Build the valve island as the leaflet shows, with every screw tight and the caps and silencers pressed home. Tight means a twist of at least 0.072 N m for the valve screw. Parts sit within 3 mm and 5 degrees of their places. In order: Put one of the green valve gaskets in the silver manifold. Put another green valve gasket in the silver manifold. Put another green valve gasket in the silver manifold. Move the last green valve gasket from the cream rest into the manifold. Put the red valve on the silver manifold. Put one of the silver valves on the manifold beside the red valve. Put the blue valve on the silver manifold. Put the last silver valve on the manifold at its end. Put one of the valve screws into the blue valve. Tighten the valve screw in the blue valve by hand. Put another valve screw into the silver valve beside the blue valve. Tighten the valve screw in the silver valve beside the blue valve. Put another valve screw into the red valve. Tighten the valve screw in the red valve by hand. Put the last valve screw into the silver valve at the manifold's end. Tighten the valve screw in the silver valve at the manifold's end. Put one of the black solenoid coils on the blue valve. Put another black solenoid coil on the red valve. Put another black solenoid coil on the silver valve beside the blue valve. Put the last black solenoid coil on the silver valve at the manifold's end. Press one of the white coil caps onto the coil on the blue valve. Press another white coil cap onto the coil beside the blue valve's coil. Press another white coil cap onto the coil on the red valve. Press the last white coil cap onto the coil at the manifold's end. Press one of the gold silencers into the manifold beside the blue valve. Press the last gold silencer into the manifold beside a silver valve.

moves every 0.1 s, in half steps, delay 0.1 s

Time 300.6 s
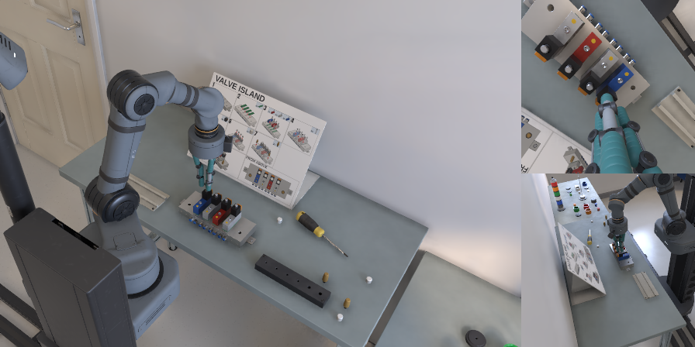C544 R483774520501600500442501419015e444673485

hold
R500502500
R498506499
R498510499
R500510500
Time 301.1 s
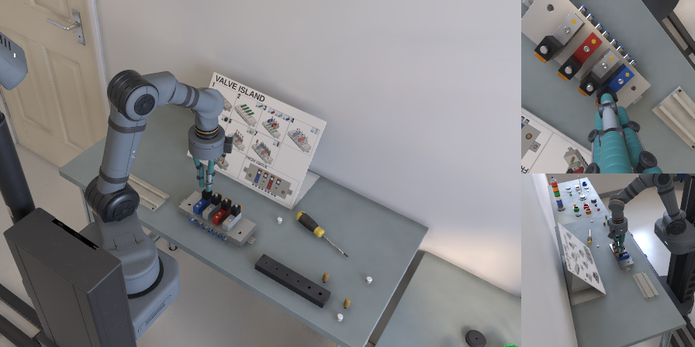C544 R483775520501600500442501419015e444673485

R499508502
R499506502
R500506500
R500508500
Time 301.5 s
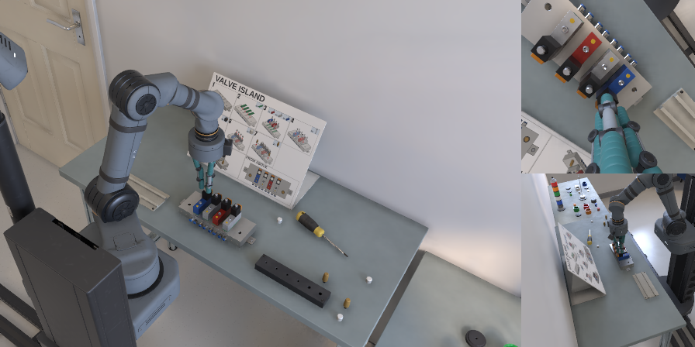C544 R483777520501600500442501419015e445673486

R500508500
hold
hold
R500506500
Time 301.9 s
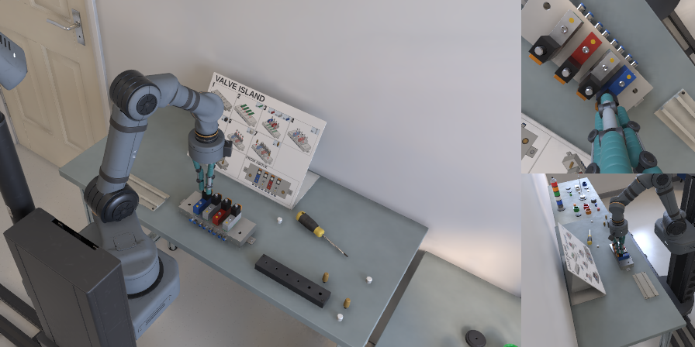C544 R483778520501600500442501419015e445673486

R500510500
R500512500
R500516500
hold
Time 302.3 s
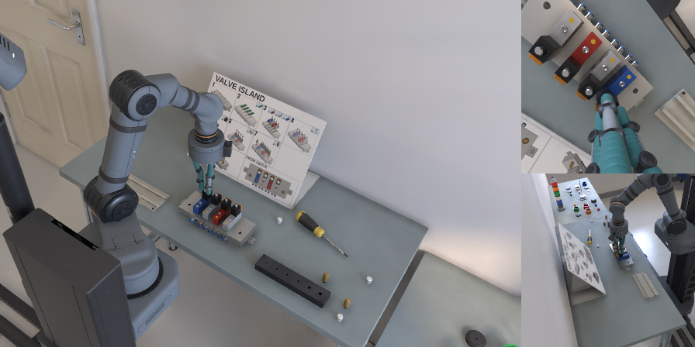C544 R483778520501600501442501419015e445673486

R500516500
hold
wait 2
R500510500
R500504500
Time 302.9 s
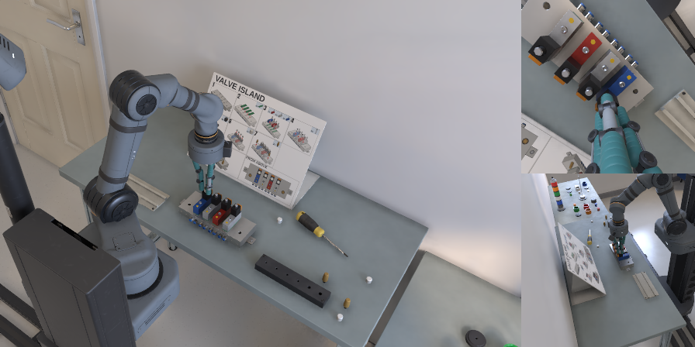C544 R483778520501600501442502419015e445673486

R500500500
R500496500
hold
hold
R500500500
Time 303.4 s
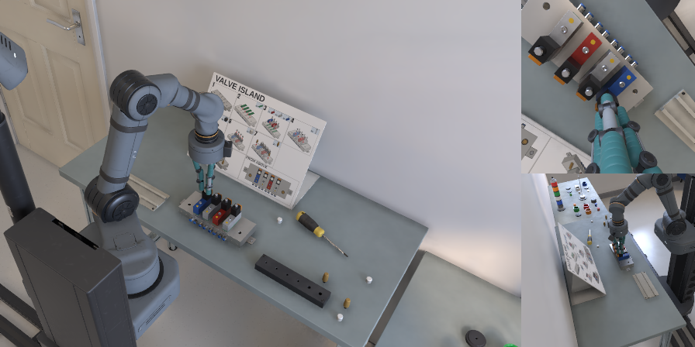C544 R483778520501600500442501419015e445673486

hold
hold
hold
R500500500500500500510
R500500500500500500507
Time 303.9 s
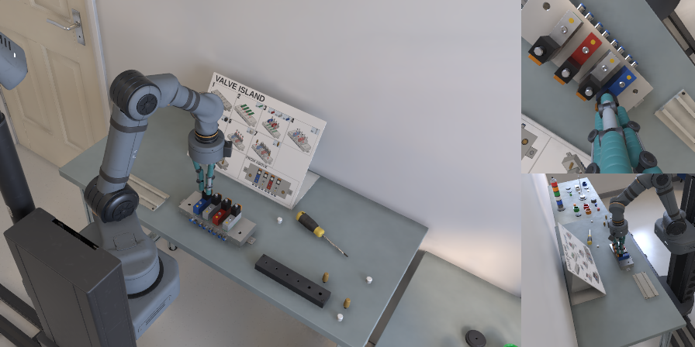C544 R483778520501600500442501419015e445673486

hold
hold
hold
hold
R500482500
